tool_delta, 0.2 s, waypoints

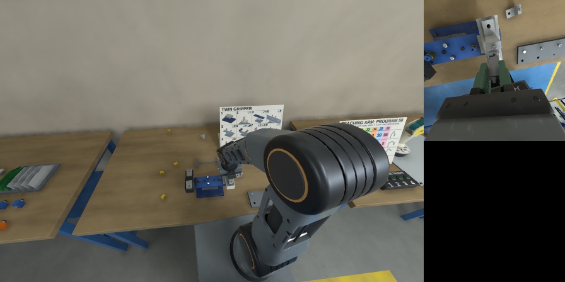R 85 585 349, 12 98 13, 98 -13 12, 19. Base. Head -10 46. Camera 763, 0 72 69, 100 0 0

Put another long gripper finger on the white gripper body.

R501501502506495500481 B500500500 E501500
